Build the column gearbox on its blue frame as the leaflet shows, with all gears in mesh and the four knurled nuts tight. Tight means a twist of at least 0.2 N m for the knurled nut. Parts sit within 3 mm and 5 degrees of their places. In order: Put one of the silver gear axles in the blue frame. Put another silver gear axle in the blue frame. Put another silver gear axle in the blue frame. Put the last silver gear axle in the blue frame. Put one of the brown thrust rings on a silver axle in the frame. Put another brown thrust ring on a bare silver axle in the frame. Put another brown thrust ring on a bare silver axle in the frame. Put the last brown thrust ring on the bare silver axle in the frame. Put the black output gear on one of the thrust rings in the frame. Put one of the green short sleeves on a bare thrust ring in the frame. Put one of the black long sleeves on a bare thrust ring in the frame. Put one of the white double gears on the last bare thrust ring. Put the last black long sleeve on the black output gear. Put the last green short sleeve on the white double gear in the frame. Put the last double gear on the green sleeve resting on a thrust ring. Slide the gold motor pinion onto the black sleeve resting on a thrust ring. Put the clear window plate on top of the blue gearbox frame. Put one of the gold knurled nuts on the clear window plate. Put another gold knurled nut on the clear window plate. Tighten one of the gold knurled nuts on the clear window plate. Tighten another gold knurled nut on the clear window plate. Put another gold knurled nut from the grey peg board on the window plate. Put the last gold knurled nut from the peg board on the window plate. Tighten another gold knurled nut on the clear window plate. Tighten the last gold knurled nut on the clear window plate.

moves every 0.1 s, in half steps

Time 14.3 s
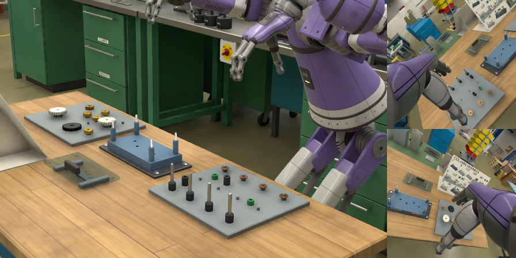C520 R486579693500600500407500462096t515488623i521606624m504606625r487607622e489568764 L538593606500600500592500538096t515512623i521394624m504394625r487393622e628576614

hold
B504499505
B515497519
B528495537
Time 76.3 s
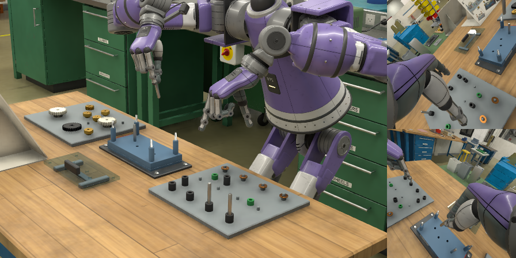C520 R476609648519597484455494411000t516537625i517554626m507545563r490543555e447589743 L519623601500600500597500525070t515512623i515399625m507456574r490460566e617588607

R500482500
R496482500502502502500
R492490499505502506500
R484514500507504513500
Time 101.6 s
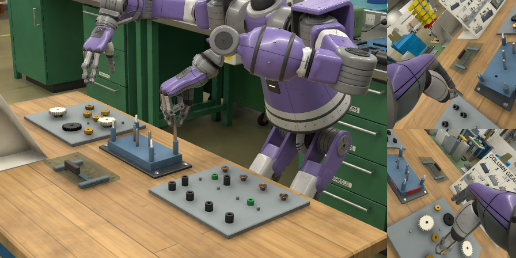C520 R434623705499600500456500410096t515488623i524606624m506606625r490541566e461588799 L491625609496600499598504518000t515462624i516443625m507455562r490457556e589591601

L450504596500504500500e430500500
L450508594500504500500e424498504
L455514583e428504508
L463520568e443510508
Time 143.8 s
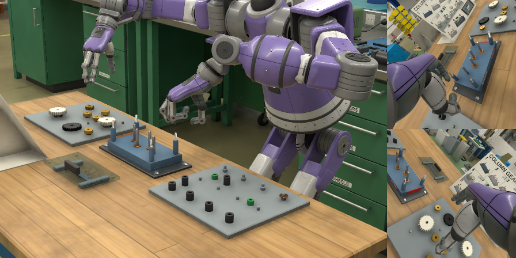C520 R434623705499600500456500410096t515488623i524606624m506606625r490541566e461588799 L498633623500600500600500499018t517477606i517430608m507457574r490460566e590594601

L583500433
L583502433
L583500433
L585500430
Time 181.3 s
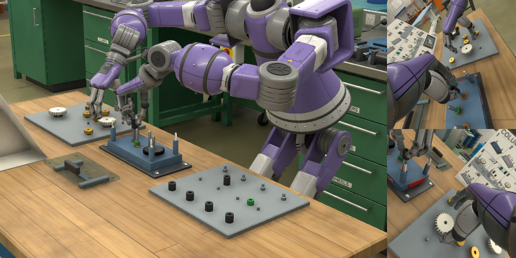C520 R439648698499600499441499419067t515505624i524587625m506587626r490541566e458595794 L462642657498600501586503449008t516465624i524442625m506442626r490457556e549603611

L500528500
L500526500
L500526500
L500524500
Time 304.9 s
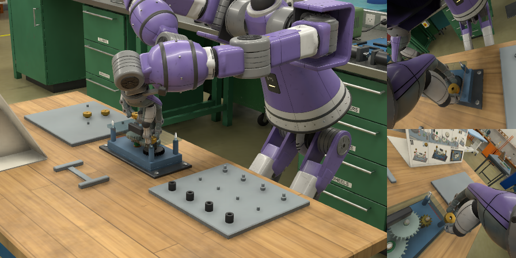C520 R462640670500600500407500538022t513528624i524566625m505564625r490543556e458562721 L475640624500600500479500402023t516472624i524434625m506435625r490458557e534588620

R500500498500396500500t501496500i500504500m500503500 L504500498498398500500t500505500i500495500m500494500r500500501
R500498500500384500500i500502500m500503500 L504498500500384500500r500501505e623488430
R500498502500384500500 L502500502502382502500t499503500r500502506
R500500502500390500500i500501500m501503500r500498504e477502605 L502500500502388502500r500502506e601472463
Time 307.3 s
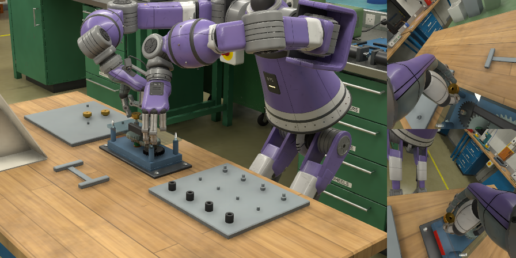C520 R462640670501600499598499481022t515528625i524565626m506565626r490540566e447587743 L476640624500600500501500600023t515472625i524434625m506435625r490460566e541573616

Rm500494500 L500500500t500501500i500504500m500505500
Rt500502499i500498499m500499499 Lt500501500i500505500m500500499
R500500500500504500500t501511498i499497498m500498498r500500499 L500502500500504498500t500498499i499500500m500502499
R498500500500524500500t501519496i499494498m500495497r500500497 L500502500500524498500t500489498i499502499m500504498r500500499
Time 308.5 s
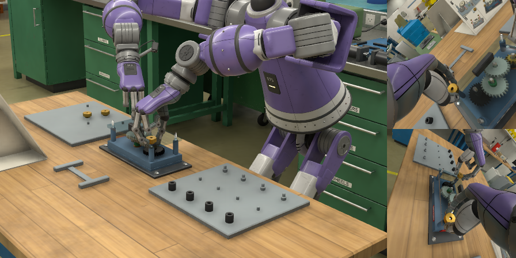C520 R462640670499600500512501401018t514529624i524562625m506562625r490541558e448576765 L476640624501600499596499528018t516470624i524436625m505437626r490459558e566572605

R502502500500572500500e498516502 L502500500502572500500r500499498e516492498
R502500500500570500500i499492497r500501498 L500500500500570500500
R500500500500570500500 L500500498500568502500
R502500498500572500500 L500500498500570502500t500483494r500499499
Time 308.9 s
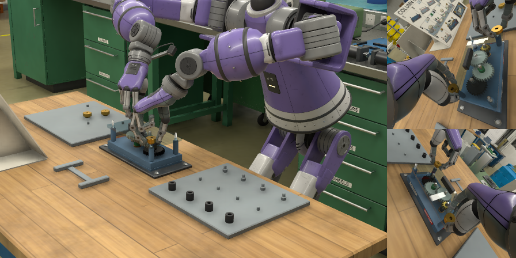C520 R462640670500600500461500408017t514530624i524562625m505562625r490542556e447578764 L476641624500600499597500477018t516470624i524437625m505438625r490459557e569573604

R502500498500576500500 L500500498500574500500e489564493
R502500498500582500500 L500500498500582500500
R502500498502590502500t506519494r500501500 L500500498500590500500r500499499e455548509
R500500498502598502500 L500500498500598500500
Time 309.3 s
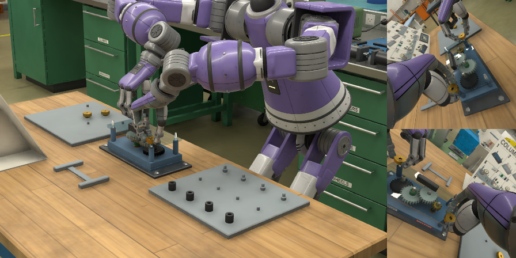C520 R462640670500600500420500440017t514530624i524562625m505562626r490543556e447579751 L476640623500600499573500431018t515470624i524437625m505438625r490458556e564585603

R502502498502610500500e516502386 L500500500500610500500
R502502498502618500500e527472380 L500500500500618500500e385514551
R502500498502618500500e544436387 L500500500498620498500
R502500498502600502500e547428410 L500500500498600498500
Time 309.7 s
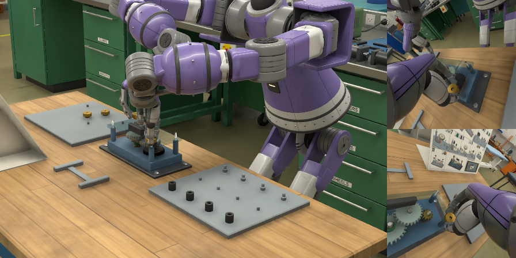C520 R463640670501600499404501527017t515530624i524563625m505562625r490543556e452573729 L476640623499600501489501401018t515470624i524437625m505438625r490457556e542588613

R502500498502580502500t504515496i498492498m500493497e543442433 L500500500498578498500t500486496i499507498m500508497
R500498498502552500500t501506499i499497499m500497499 L500500500498552498500t500495499i500503500m500503499
R500498496502528500500t500499500i500501500m500501500 L500500500496528498500t501500500i500499500m500499500
R500500498502494500500t500499500m500501500e504492498 L500500500496492498500t500501500i500498500m500498500
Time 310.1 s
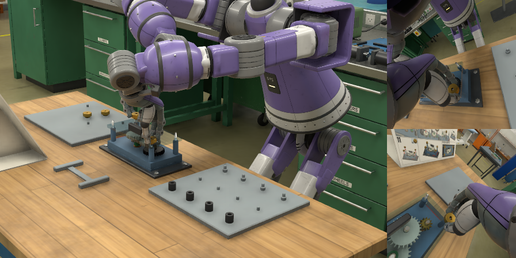C520 R462640670500600500417500556020t514529624i524564625m505564626r490543556e457566720 L476640624499600501460500408020t516472625i524436625m505437626r490457556e531588622

R502500498502458500500t501499500i500502500m500502500 L500500498498458498500t500501500i500498500m500498500
R502500500502424500500t501498500i500503500m500502500 L502500498500424500500t499501500i500497500m500497500
R500500500502398500500t500495500i500505500m500506500r500499501e477482567 L502500498500398500500t500504500i500495500m500494500r500500501e605498428
R500500500500386500500t500494500i500505500m501506499r500498505 L502500500500384500500t500505500i500494500m500494500r500501505
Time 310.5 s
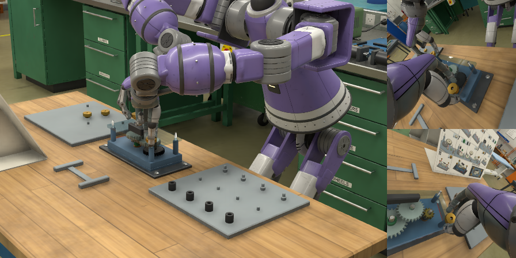C520 R462640669500600501400500498028t515525624i524568625m505568626r490543556e455563728 L476641623500600499519499402027t515474624i524432625m505432626r490457556e545588612

R500498502500386498500t500497500r500499505e475492601 L502500500500384500500t500504500i500497500m501496500e613482447
R500500504500390498500m501501500r500499505 L502498500502388502500r500501505
R500500502500398500500r500499505e485506600 L500496502502398504500r500501505e580460477
R498500500500410500500i499500500r500499505 L500498502502408504500r500501505
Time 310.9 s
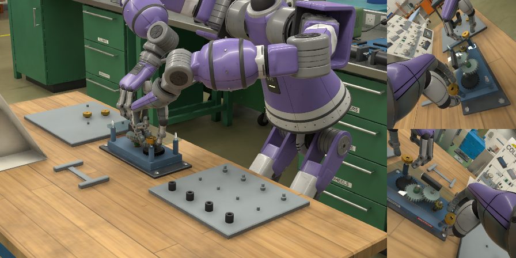C520 R463641670500600501425500434032t515523624i524570625m506571625r490541562e451562749 L476641623501600499578499437033t515477624i524430625m506430626r490459562e565583603

R498498500500420500500 L500500500502418502500r500501504e532442497
R496500500500430498500 L500500500500428502500
R496500500500432498500e507484531 L500500502500434500500e506462503
R498500500500436498500 L502500502500436500500e500490502
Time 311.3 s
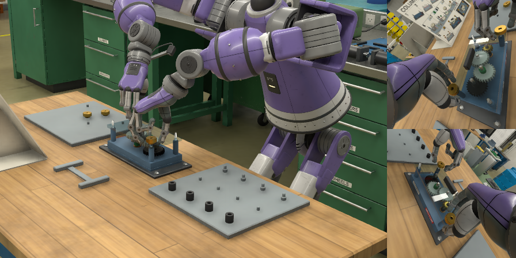C520 R463641670499600501473501404032t515523624i523570625m506570626r490541566e451562760 L476641624500600499599500488033t515477624i524430625m506430626r490460566e569573604

R498500498500442498500 L500500500500440500500
R496500498500444500500e495518509 L498500500500442500500
R496500498498442500500e484556518 L498500500500440500500
R498500500498436498500e478588519 L498498500500434500500
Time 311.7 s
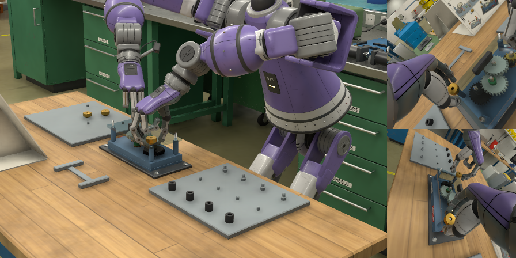C520 R462640670499600500521500402032t515523624i523570625m506570626r490541566e450565762 L476640623500600500593500538033t515477624i524430625m506430626r490460566e567572604

R500500500500428500500e478598502 L500500502500428500500
R500502500500424500500e486588481 L500502500500424500500
R498500500500410500500 L500500500500410500500
R498500500500394500500 L498500500500396500500e412498540
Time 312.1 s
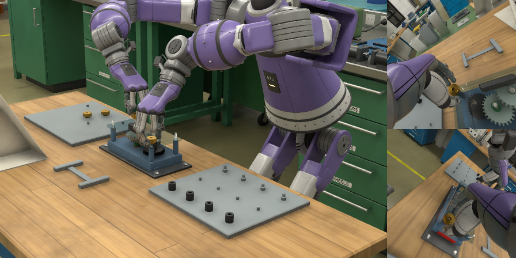C520 R462640670499600500574500432032t515523624i523570625m506570626r490541566e447583758 L476640624500600500553500585033t515477624i524430625m506430626r490460566e555570608

R502502500500402500500 L500504502500404498500
R502500498500422500500t500502500i500499500m500498500 L500500502500422498500t500498500i500502500m500503500
R500498498500446500500t500505500i500495500m500494500 L500500502500446498500t500495500i500505500m500506500e457502527
R500500498500468502500 L500500502500470498500t500495500
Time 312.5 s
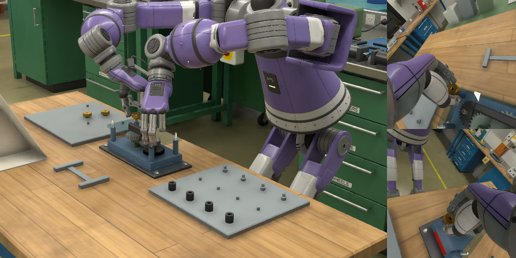C520 R462640670501600499597499475029t515525624i523569625m506568626r490541566e447587745 L476640624500600500508500600029t515475624i524431625m506432626r490460566e542572615

R500500500500486502500t500505500i500495500m500494500 L500500500500486500500t500495500i500505500m500506500
Rt500505500i500495500m500494500 L500500500500494500500t500495500i500505500m500506500
R500500500502500500500t500499500i500495500m500494500 Lt500498500i500505500m500501499
Rt500502499i500499500m500498499 Lt500497499i499501499m500503498
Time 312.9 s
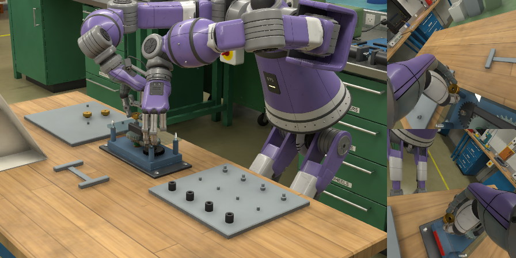C520 R462640670500600500598499481021t515527625i524563626m506562626r490541566e447587743 L476640624500600500501500600021t515472625i524436626m506436626r490460566e540572616

R500502500t501510497i500497498m500496497r500500499 Lt501490497i499504498m500506497r500500499
Rt502518495i499494498m500494496r500500497 L500502502500502500500t501486496i498506498m500508497r500500497
R500500500500520500500t502520494i499492497m499492496 L500500500500520500500
R500500500500544500500r500500497e497492543 L500500500500544500500r500500497
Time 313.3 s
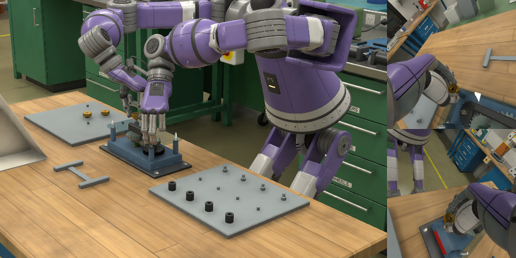C520 R462640670500600500596500471018t515529624i524563625m506562625r490541563e447587744 L476641624500600500511500599019t516471624i523436625m507437625r490460563e542572616

R500500502500574502500m499491497r500500497 L500500500500574500500t501487496r500500497
R500500500500600502500e497480587 L500500500500600500500i499507498
R502500500498604500500i498492498r500500497e501470582 L502500500500604500500t500485496r500500497e586502458
R502500502498594498500e507458560 L502500500500592500500t500484495i499508497m499508497r500500497
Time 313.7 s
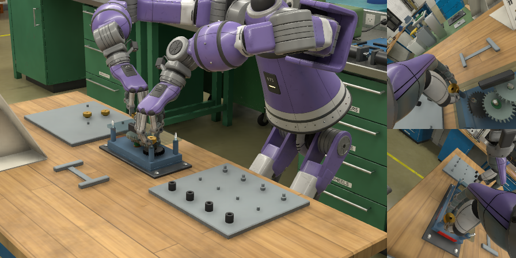C520 R462640670499600500556501417018t514529624i524563625m506561625r490541560e447583759 L476641624501600499572500569019t516470624i523436625m506437625r490459560e556571608

R502500502498586498500m500492497r500501497 L500500500502586500500t500483495i499509497m499509497
R502500500498578500500 L500500500502578502500r500499498
R502502502500574500500 L502500500502574502500r500499498e541500489
R502502502500572500500r500501498e501498506 L502500500500572500500
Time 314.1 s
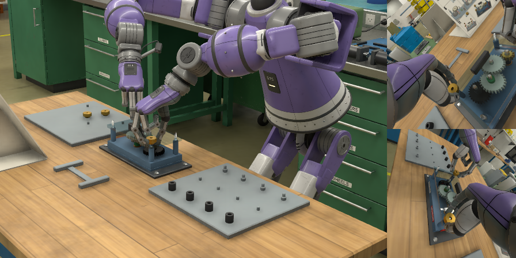C520 R462640670500600500502500400018t514530624i523563625m506562625r490542557e448575765 L476641624500600499598500519018t516470624i524437625m505438625r490459557e567571604

R502502500500570500500 L500500500500570500500
R502500500500570500500 L500500500500570500500t499484494r499499499
R502500500500570502500 L500500500500570500500
R502502500500572502500 L500500500500570500500e493552495
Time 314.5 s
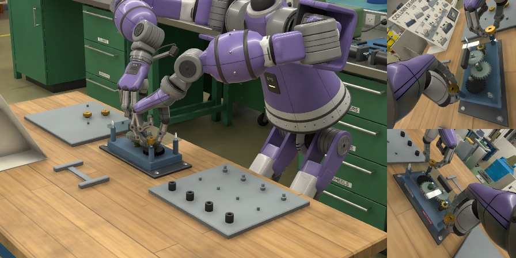C520 R462640670500600500458500409018t513530624i523563625m506562625r490543556e448576762 L476641624500600499597500475018t516470624i524437625m505438625r490458556e569575603

R502502498500580502500 L500500498500578500500
R502502498500586500500e503494415 L500500498500586500500
R502500498502594500500t505518495m500491496r500501500 L500500500500596500500
R502500498502608500500 L500500500500608500500e413528530
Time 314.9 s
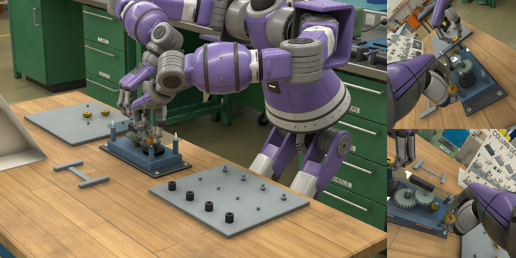C520 R462640670501600500408501461018t514530624i523563625m506562625r490543556e448576747 L476641623500600500555500416018t516470623i524437625m505438626r489458556e561586604

R502502498502614502500e522496387 L500500498500614500500
R504502498502616502500e536464389 L500500500498618500500
R502500498502604502500e546444402 L500500500498606500500
R502500496502582502500t503516495i499491497e541454429 L500500500498582498500t499484496i499508498r500499500
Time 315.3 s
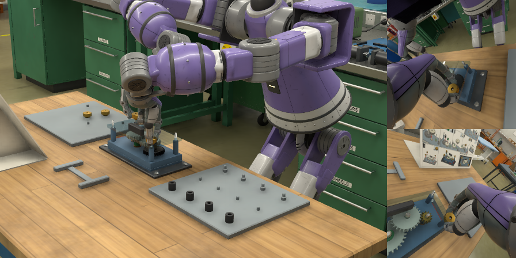C520 R463641670501600500407501537018t515530624i523564625m506562625r490543556e454569726 L476641624498600502479501402018t516470623i524437625m505438626r489457556e539589616

R502498496502558502500t501508498i499496499m500496499e529474453 L500500500496558498500t499492498i500504499m500504498
R500500498502536500500t500499500i499500500m500499500e521482470 L500500500496536498500t501500500i500499500m500499500r500501500
R500500498500504500500i500501500m500501500e515474488 L500500498496504498500t500500499i500498500r500501500
R502500498500470500500t501499500i500502500m500502500e505472510 L500500498496468498500t500501499i500497500m500498500
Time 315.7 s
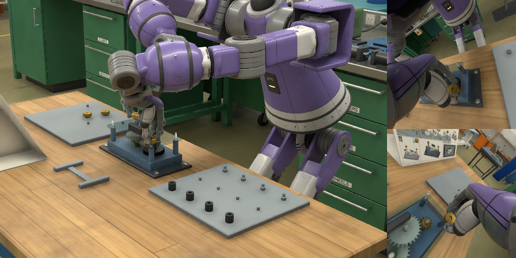C520 R463641670500600500414500551021t514528624i523565626m506564626r490543556e458564719 L476641624499600501464500407021t516472624i524436625m505437626r489458556e531588622

R502500498500432500500t501498500i500502500 L500500498498432498500t500501500i500497500m500497500
R500500500500404500500t500497500i500503500m500503499 L502502498500404500500t500503500i500497500m500496500e597498431
R498498500500388500500t500495500i500504500m500506499r500498504e471494584 L502500498500388500500t500505501i500496500m500493500r500501504
R500498502500384500500m501506499r500499505 L502498500500382500500t500503500r501501505
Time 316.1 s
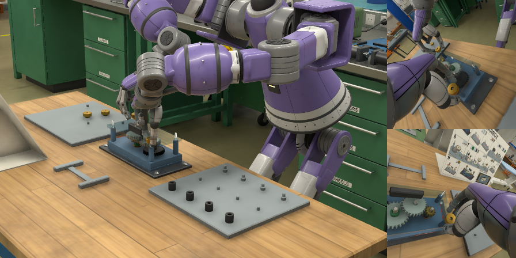C520 R463641670500600501402500482029t515525624i523569625m506569625r490542558e455560731 L476641623501600499534499406030t515476624i524432625m505431626r489458558e549588609

R500500502500390500500m501504500r500499505 L502500502500388502500m501497499r500500507e606478458
R498500502500396500500m501501500r500499505 L500498500500394502500i500499500r500501506
R498500502500406500500r500499505e488510592 L500498500502404502500t500500501m501500500r500501505e563450485
R498502500498418498500r500498504 L500500502502418504500
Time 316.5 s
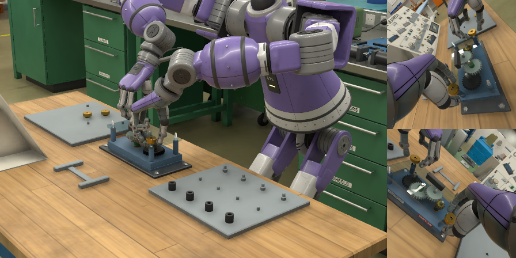C520 R463641670499600501439500420032t515523624i523570625m507571625r490541564e450562751 L476641623501600500589499454032t515477624i524430625m506429625r490460565e567581603

R498500500498426498500e500502558 L502498502500426504500
R498500502500432498500 L502500502500430502500
R498500500500436498500 L500500502500436500500e498480504
R498500500500438500500 L500500502502438500500e498514498
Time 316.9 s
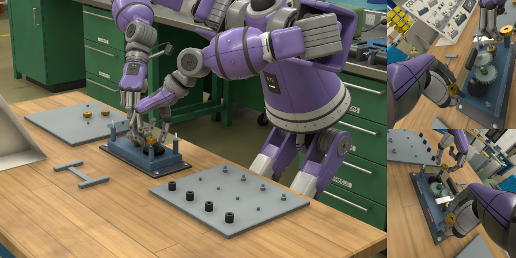C520 R463641670500600501486501401032t515523624i523570625m507571625r490540566e451562760 L476641624500600499600500502032t515476625i524430625m507429625r490460566e570572604

R496500498500442500500e497510510 L500500500502440500500
R498498496500442500500e486548516 L498500498500440500500
R498502500500438500500e479580514 L498500500498438500500
R498500502500430500500e479592506 L498500500500430500500
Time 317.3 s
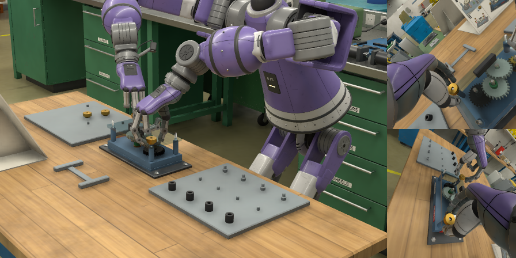C520 R462640670499600500524501403032t515523624i523570625m507571625r490540566e449570763 L476641624500600500592500540032t515476625i524430625m507429625r490460566e566574604

R500502500500426498500e485592490 L498500500500426500500
R500502500500416500500 L500502500500416498500
R500500500500400500500 L500500500500400498500
R500498498500398500500 L498500502500400500500e416498539
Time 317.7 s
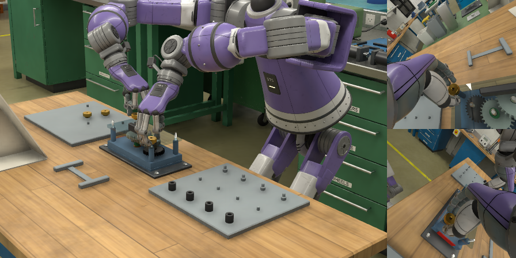C520 R462640670500600500582500443032t515523624i523570625m507571625r490540566e446584756 L476640624500600500541500591032t515476625i524430625m507429625r490460566e552574609

R500500498500414500500 L498502502500416500500
R500500498500438500500t500504500i500495500m500496500 L500500500500440498500t500494500i500504500m500505500
R502502500500462500500 L502502502500462498500
R502500500500480502500t500504500i500495500m500496500 L502500502500480498500t500494500m500505500
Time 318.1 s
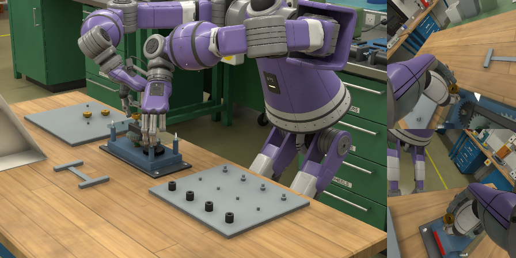C520 R462640670501600499598499480026t515526624i523566626m507568625r490540566e447587744 L476641624500600500503500600024t515472625i524433625m507433625r490460566e542575615

Rt500504500i500494500m500496500 Lt500494500i500504501m500505500
Rt500499500i500495500m500496500 Lt499500499i500504500m500505500
Ri500494500m500496500 Li500505500m500505500
Ri500500499m500496500 Lt500493498i499503499m500502499
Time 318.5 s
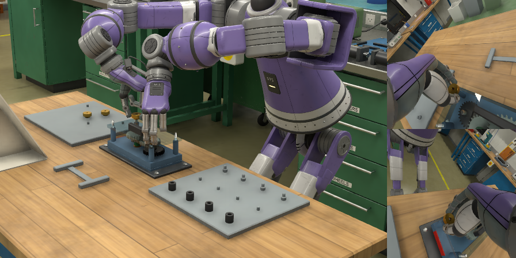C520 R463640670500600499598500482023t515525624i524562626m507563625r490540566e447587743 L476640624500600500501500600021t515472624i524436626m507437626r490460566e541575615

R498500500500514500500m500496500 L498502500500512500500t501485497i499505499m499504498r500500498
R498500500500536500500m500495500 L498500500500536500500t502478494i498507497m499506496r500500497
R498502500500566500500t500504499i500496499m499499499e494490559 L500500500500566500500t502478493i499509497m499508496e549488470
R498502500500596500500t501511498i499493499m499496498r500501498 L502500498500594500500r500500497
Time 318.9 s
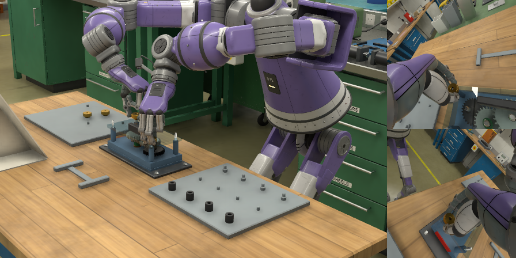C520 R462641670499600500586501448021t515526624i524563625m506562625r490540566e446586749 L476641624501600500536500593018t515469624i524436625m506437625r490460563e546574612

R498500502500606500500t501518495i499490497m499493496r500500497 L502500498500606500500m500508497r500500497e586496458
R500498502498596500500t502517495i498490497m500491496e505462568 L500500498500596502500i498509497
R500498500498588500500t503517495i498489497m500490496r500500497 L500500498500588502500i498510497r500499497e574506474
R500498500498582500500r500500497 L500498500500582502500
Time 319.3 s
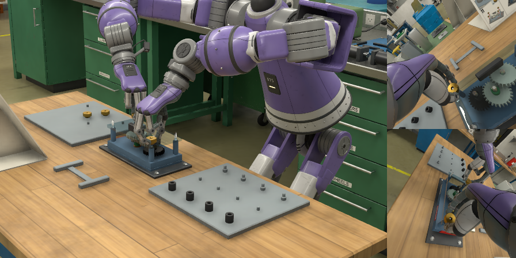C520 R462641670499600501533501406018t514529624i524561625m506562625r490540562e447579763 L476641624501600499587500549018t516469624i524436625m506437625r490459559e563575605

R500498500498576500500 L498500500500578500500e543492491
R502500502500576500500m499491496r500500497e501498510 L500500500502576500500t501481494r500499498
R502500502500574500500 L500500500502574502500e522498496
R500500502498572500500e495514489 L500498500500572502500
